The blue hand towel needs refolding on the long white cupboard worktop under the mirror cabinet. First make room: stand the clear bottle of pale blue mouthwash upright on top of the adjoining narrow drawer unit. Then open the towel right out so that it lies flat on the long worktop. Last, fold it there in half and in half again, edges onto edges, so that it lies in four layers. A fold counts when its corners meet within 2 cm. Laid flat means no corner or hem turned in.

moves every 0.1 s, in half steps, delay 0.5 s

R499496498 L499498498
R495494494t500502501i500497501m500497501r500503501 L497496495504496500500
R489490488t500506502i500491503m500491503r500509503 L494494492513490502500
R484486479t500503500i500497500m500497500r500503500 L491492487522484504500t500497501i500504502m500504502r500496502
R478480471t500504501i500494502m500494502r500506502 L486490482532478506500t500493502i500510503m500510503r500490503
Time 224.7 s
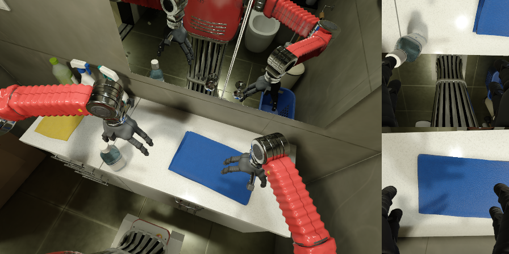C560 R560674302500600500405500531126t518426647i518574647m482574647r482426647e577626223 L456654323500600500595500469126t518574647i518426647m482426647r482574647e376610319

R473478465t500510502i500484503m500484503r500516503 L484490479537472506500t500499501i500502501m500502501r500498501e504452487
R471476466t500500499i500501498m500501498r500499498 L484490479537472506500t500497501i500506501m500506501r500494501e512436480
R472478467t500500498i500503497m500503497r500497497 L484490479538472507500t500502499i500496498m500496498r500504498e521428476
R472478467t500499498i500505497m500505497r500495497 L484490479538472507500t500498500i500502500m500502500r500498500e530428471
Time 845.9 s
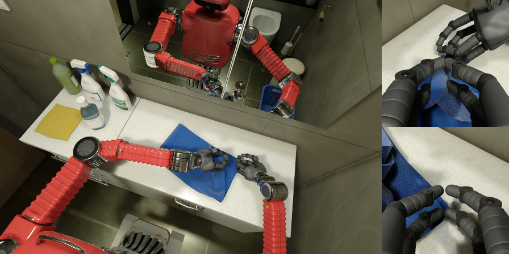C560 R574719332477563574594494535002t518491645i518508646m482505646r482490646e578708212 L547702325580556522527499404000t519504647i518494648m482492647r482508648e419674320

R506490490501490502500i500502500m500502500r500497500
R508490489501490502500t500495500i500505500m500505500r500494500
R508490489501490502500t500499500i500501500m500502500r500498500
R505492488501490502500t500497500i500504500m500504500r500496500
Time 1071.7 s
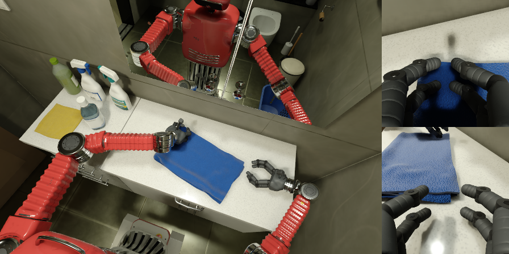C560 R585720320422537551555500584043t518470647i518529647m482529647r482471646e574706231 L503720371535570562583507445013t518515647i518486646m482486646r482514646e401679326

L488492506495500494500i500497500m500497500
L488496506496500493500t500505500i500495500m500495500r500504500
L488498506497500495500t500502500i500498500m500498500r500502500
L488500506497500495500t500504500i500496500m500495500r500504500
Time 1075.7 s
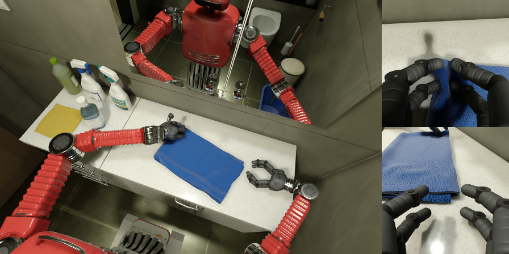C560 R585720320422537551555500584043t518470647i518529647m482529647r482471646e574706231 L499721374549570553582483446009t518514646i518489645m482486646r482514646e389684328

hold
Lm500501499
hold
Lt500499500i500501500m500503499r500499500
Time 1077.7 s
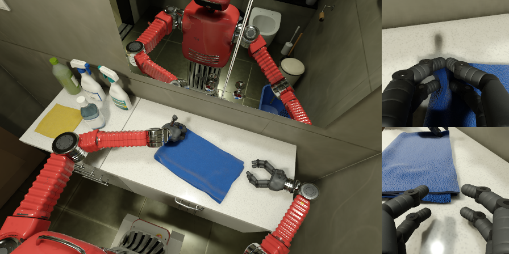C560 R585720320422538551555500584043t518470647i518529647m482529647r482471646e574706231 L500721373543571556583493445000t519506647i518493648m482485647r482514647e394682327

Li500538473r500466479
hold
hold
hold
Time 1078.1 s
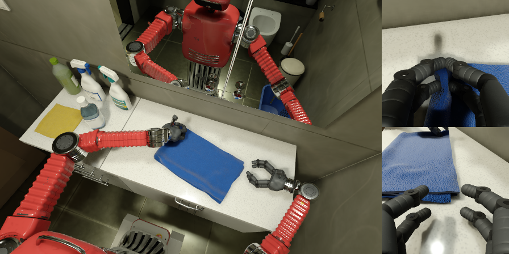C560 R585720320422537551555500584043t518470647i518529647m482529647r482471646e574706231 L500721373543571556583493445000t519505647i518494648m482488646r482511646e394682327

hold
L499494498
L497492499
L498488501
L496488502
L494490501
L492492502
L493494504
L495496503
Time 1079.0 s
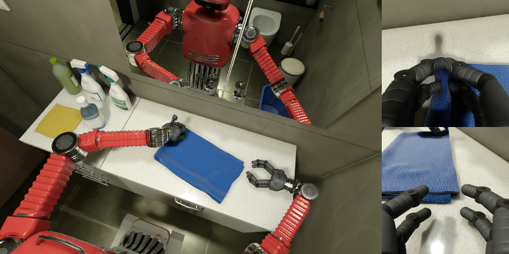C560 R585720320422537551555500584043t518470647i518529647m482529647r482471646e574706231 L500720373543571556583493445000t519504647i518495647m482490645r482509645e394681327

hold
L497496499
hold
hold
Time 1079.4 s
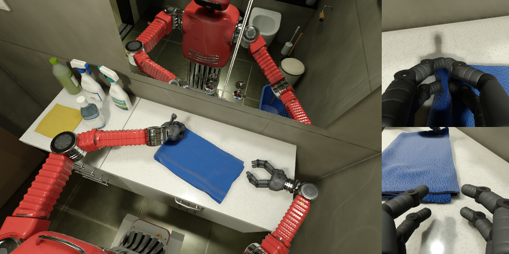C560 R585720320422537551555500584043t518470647i518529647m482529647r482471646e574706231 L499719373543571556583493445000t519504647i518495647m482490645r482509645e393681328

hold
R495494507494500501500t500499500i500501500m500501500r500499500
R488492515483500502500t500498500i500502500m500502500r500498500
R480492526472498503500t500497500i500503500m500503500r500497500
R475492535467498506500t500499500i500501500m500502500r500498500
R473490539464498505500t500497500i500504500m500504500r500496500
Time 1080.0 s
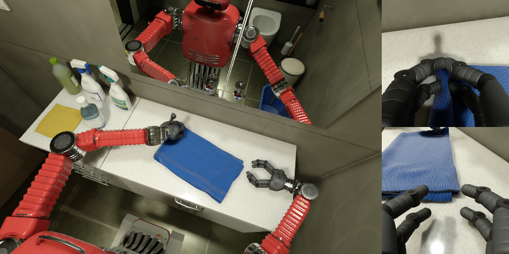C560 R585720320422537551555500584043t518470647i518529647m482529647r482471646e574706231 L499719374543571556583493445000t519504647i518495647m482490645r482509645e392681328

R473490534466498504500t500499500i500502500m500502500r500498500
R475494526476498501500t500497500i500503500m500503500r500497500
R477504516487500500500
R481508507
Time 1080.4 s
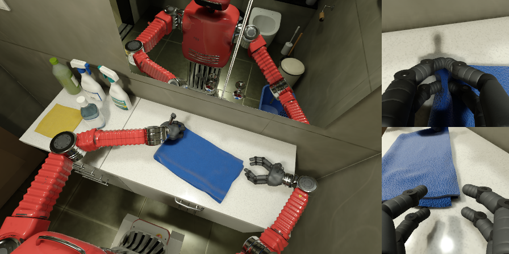C560 R582719324421543544554514583047t518468647i518531647m482531647r482469646e573703236 L499719374543570556583493445000t519504647i518495647m482490645r482509645e392681328

R485508501
R487504498
R490500494
R494494492
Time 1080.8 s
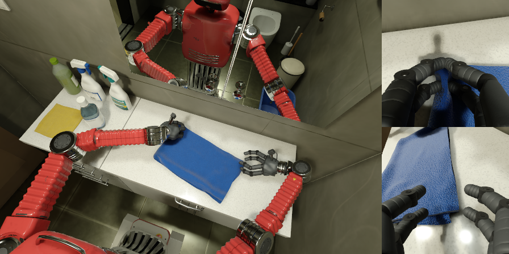C560 R577719331419548534552532579052t518466647i518534647m482534646r482466646e568693251 L499719374543570556583493445000t519504647i518495647m482490645r482509645e392681328

R495490491
R496488493
R496488493
R495488496
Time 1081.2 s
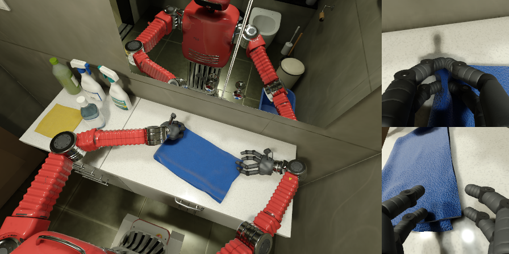C560 R574721331419549534553533579053t518465647i518534646m482535646r482465646e568697249 L499719374543571556583493445000t519504647i518495647m482490645r482509645e392681328

R497490495
R497492495
R498494496
hold
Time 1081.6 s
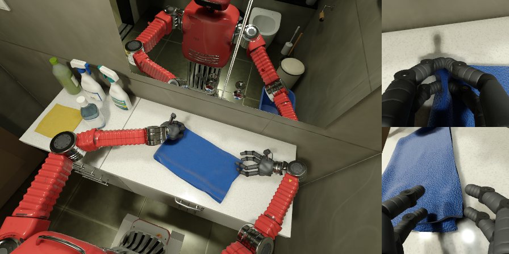C560 R573719330419549534553533578054t518465647i518534646m482535646r482465646e569699247 L499719374543571556583493445000t519504647i518495647m482490645r482509645e392681328

hold
hold
R498498496
R495500496
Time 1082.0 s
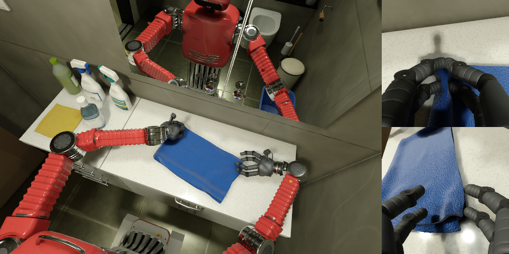C560 R572718329420549534553533579054t518465647i518534646m482535646r482465646e570700245 L499719374543571556583493445000t519504647i518495647m482490645r482509645e392681328

R495504494
R495504494
R495504494
R495504494
R495504496
R499502498
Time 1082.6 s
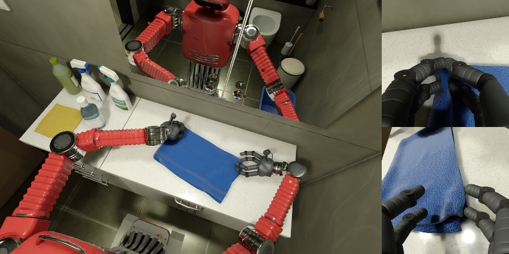C560 R572718329419549534553533579054t518465647i518534646m482535646r482465646e570700244 L499719374543571556583493445000t519504647i518495647m482490645r482509645e392681328

R499500498
hold
hold
hold
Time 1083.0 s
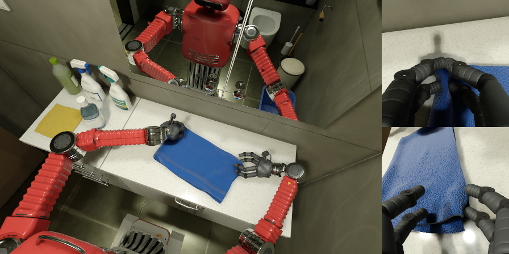C560 R571720328419549534553533579054t518465647i518534646m482535646r482465646e570702243 L499719374543571556583493445000t519504647i518495647m482490645r482509645e392681328

hold
R499498498
hold
L497496499
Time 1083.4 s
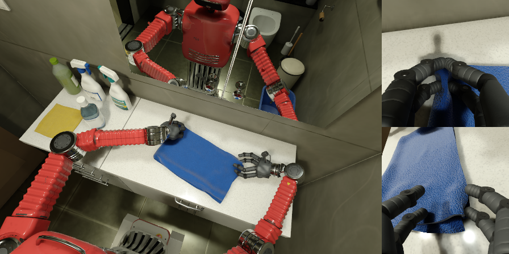C560 R571720328419549534553533579054t518465647i518534646m482535646r482465646e570703242 L499719374543571556583493445000t519504647i518495647m482490645r482509645e392681328

L496496502
R499498498 L493496504
L491496505
L492496502
L494496501
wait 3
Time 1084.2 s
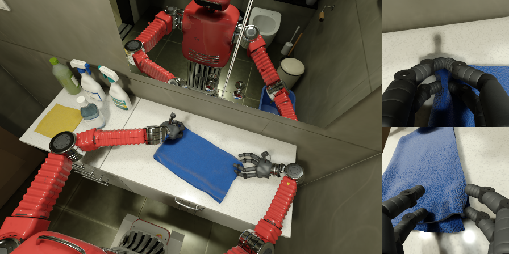C560 R571721328419549534553533579054t518465647i518534646m482535646r482465646e570703242 L498719374543571556583493445000t519504647i518495647m482490645r482509645e392681328

Rm500501501 L498496501
L496498502
L495500503
L496504500
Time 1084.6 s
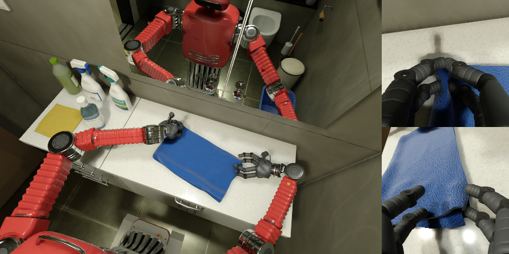C560 R571721328419549534553533579054t518465647i518534646m482535646r482465646e570703242 L497719375543571556583493445000t519504647i518495647m482490645r482509645e391681328

L496506500
Rm500501500 L497506499
L497504499
hold
hold
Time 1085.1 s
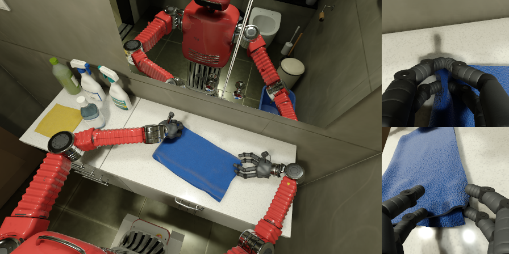C560 R571721328420549534553532579054t518465647i518534646m482535647r482465646e570703242 L496719376543571556583493445000t519504647i518495647m482490645r482509645e390681328

hold
Rm500501499
L498498501t500475484r500467480
L496498502t500482489i500529482m500526486r500474486
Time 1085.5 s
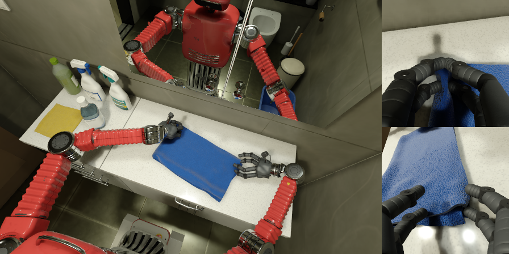C560 R571721328420549534553532579054t518465647i518534646m482535647r482465646e570703242 L496720376543570556583493445000t519504647i518495647m482490645r482509645e390682328

Rm500501500 L495498503t500494496i500512493m500513496r500487496
L494498501t500506500i500495499m500500501r500501501
L494498501t500504500i500497499m500503501r500498501
L495498503t500506500i500494500m500500499r500501500
Rm500501501 L496498502t500503500i500497500m500502499r500498499
L495498503t500505500i500495500m500498498r500500498
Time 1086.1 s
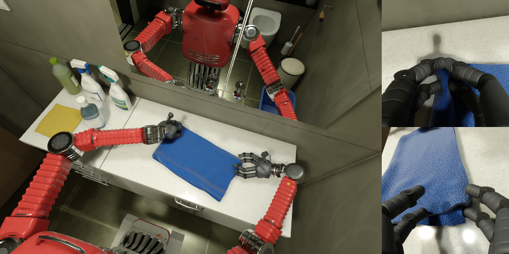C560 R571721328419549534553533579054t518465647i518534646m482535646r482465646e570703242 L495721376543571556583493445000t519504647i518495648m482490646r482510646e389682328

L495498503t500501500i500498500m500500499r500498498
L495498503t500504500i500495500m500497499r500501498
L495498503501500502500t500502500i500497500r500499499
L494496501502500504500t500505500i500494500m500495500r500503499
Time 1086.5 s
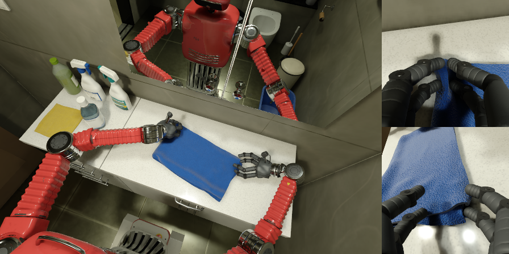C560 R571721328419549534553533579054t518465647i518534646m482535646r482465646e570703242 L494721377543571556583493445004t518510646i518490647m482487647r482514648e388682328

L494496501t500502500i500498500m500498500r500500499
L495496503504500503500t500505500i500495500m500496500r500503499
L495498503t500502500i500498500m500498500
L496496500502500504500t500505500i500495500m500495500r500505500
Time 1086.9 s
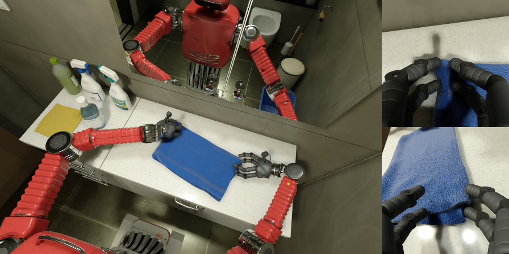C560 R571721328419549534553533579054t518465647i518534646m482535647r482465646e570703242 L493721377543571556583493445012t518514646i518486646m482486646r482516646e388682328

L496496500t500507500i500493500m500493500r500508500
L498492501t500508500i500491500m500492500r500510500
L500488500t500506500r500509500
L501478497
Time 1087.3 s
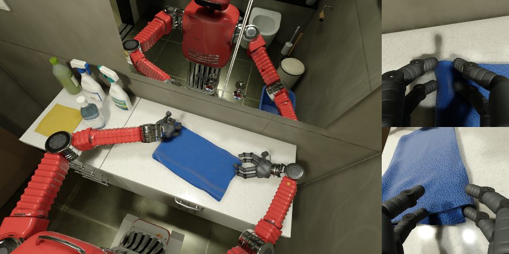C560 R571721328420549534553532579054t518465647i518534646m482535647r482465646e570703242 L492721378542570558583496445021t518519646i518482646m482481646r482520646e387682328

Rm500502500 L501472497503500501500r500501500
L499460498r500497501
L499452498501500502500
L501450497501500502500
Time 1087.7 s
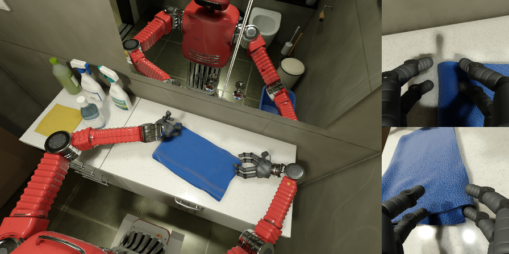C560 R571721328420549534553533579054t518465647i518534646m482535647r482465646e570703242 L492720379541571558584497445034t518525647i518476647m482475646r482527646e387681328

L501452497502500504500
L501470497r500499500
L500486500
hold
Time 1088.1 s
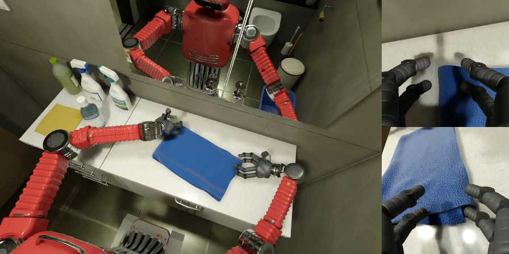C560 R571721328419549534553533579054t518465647i518534646m482535647r482465646e570703242 L492714379540570559584498445041t518528647i518472647m482472646r482530646e387678328

L499496498
hold
hold
R502496499 L510496493502506499500
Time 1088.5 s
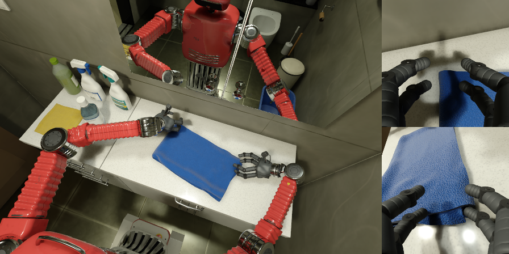C560 R571721328419549534553533579054t518465647i518534646m482535647r482465646e570703242 L492707378539571559584500445041t518528647i518472647m482472646r482529647e389674328

R504494498m500501500 L524496485503512496500t500499500i500501500m500501500r500498500
R504488495501500502500 L541496474505522493500m500500501r500499500
R508484494t500502500i500498500m500499500r500501500 L554494465506530490500m500501500r500499500
R508482489506502503500t500503500i500497500m500496500r500503500 L566492457508534489500i500501500
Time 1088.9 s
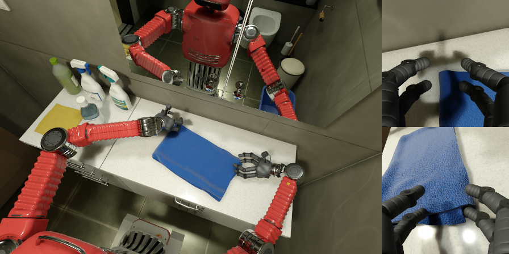C560 R571721328419549534553533579054t518465647i518534646m482535647r482465646e570703242 L492706378539571559584500445041t518528647i518472647m482472646r482528647e389673328

R506484486511502503500t500508498i500488498m500488498r500512498e504516478 L572492456508536489500t500499500i500501500r500499500
R502490481513502504500t500502500i500498500m500498500r500502500e505528470 L572492456508536489500t500497499i500505499m500505499r500494499
R496494479514504506500t500504500i500497500m500497500r500503500 L572492456508538489500t500499500i500501500m500501500r500499500
R493498481514504506500t500500501i500499500m500499500r500501500 L568494458508536489500t500498499i500504499m500504499r500496499
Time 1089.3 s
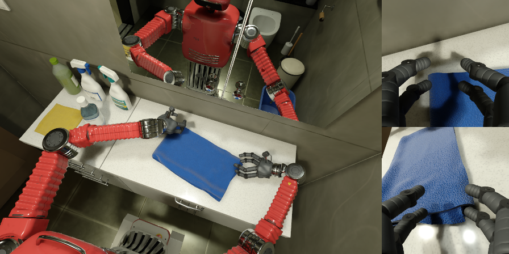C560 R571720328419548534552533579054t518465647i518534646m482535647r482465646e570702243 L498706375548568556577499436039t518527647i518472647m482472647r482527647e389674328

R490500480513502504500t500508499i500488498m500487498r500512498 L570494457507536487500t500500501i500500501m500499500r500501500
R490504485511502503500t500502500i500498500m500498500r500501500 L571494459507536487500
R492504488508502503500t500504499i500496500m500496500r500503500 L572496460505534488500m500499501
R496502493t500499500i500504501m500503501r500497501 L569504464500530491500
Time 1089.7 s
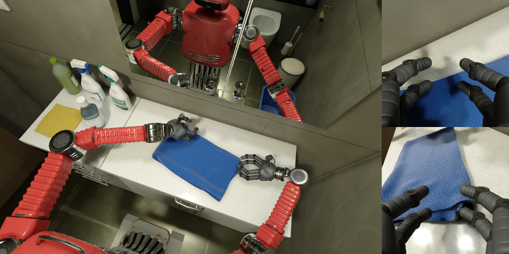C560 R572717325419543539553528580042t518470646i518528646m482529646r482471646e572705239 L514705366566561544557498418035t518526646i518475646m482475646r482525646e394678327

R498502496t500499501r500499501 L567510468495524491500
Rt500499501 L564518471491518491500
L563524474487514493500
L564526476486514494500
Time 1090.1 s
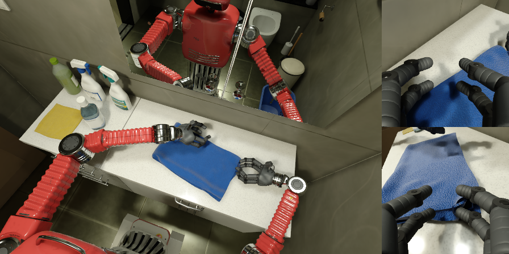C560 R571718322419538544554523581032t518475646i518523645m482523646r482476645e573711230 L530704357580553528534498406035t518525647i518475647m482475646r482524646e401681326

L562526477486514494500i500499500m500499500
L564526476486512494500
L559524479488510495500
L545518483491508496500
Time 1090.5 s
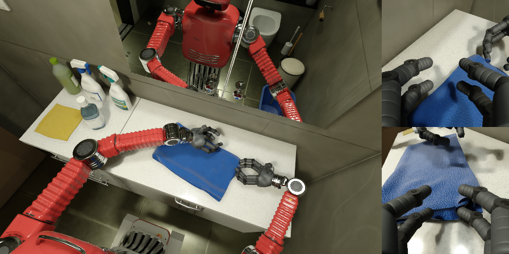C560 R570719322418537545554522581035t518474647i518525646m482525646r482475646e573712229 L544707350586549511517492402035t518525647i518475647m482475647r482525646e413686322

L531512486494506497500
L514504493
L505500497
L500498500500500500500
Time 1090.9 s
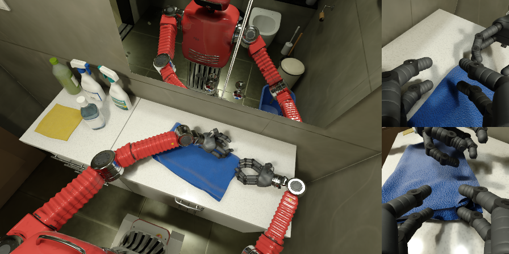C560 R570719322418537545554522581035t518474647i518526646m482525646r482475646e573712229 L558713344589546497507480402035t518525647i518474647m482474647r482525646e429691313

hold
L499496498
hold
L497496499t500501500i500499500m500499500r500502501
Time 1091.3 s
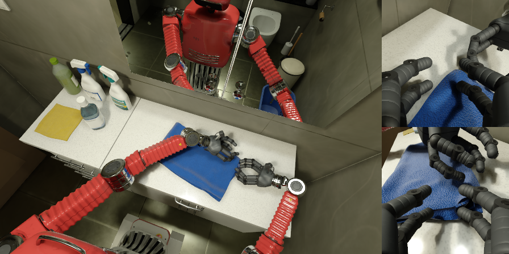C560 R570719321418537545554522581035t518474647i518526646m482525646r482475646e573712229 L564716342589544492503476403035t518525647i518474647m482474647r482525646e441691303

L491496500500504500500t500502500
L482496500498508501500t500501500r500502500
L470494502496512502500t500504500i500496500m500497500r500504500
L462492501496514502500t500501500i500499500m500499500r500501500
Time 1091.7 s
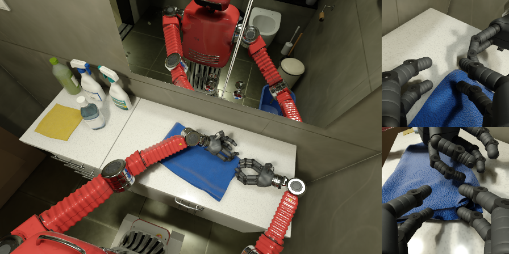C560 R570719322418537545554522581035t518474647i518526646m482525646r482475646e573712229 L564716342589544492503476403036t518525647i518474647m482474647r482525646e442690303

L459492503496516502500t500503500i500496500m500496500r500504500
L459494503496516500500t500500499i500499500m500499500r500501500
R500496500 L469498500496514500500t500504500i500496500m500496500r500504500
R500496504498500501500 L477506499496510502500t500504500i500496500m500496500r500504500
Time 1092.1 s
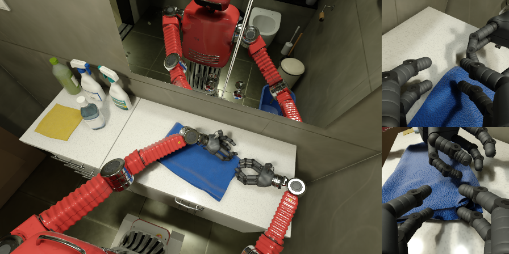C560 R570719322418537545554522581035t518474647i518526646m482525646r482475646e573712229 L561716342589544488499475403038t518527647i518473647m482473647r482527647e441690304

R500494509496500502500 L489510497t500504500i500496499
R498492510496500502500 L495516498
R495492512496500502500 L499514498
R494496510496500505500 L501510497
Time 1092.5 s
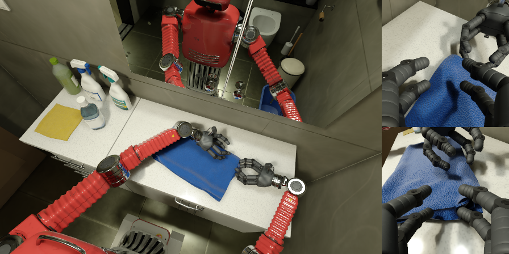C560 R570719322418537545554522581035t518474647i518526646m482525646r482475646e573712229 L553715343587544477489473404043t518529647i518470647m482470647r482530647e436691308

R491498509496500505500 L501504497
R491498509496500502500 L499502498m500499500
R494496505498500501500
R496498502498500501500
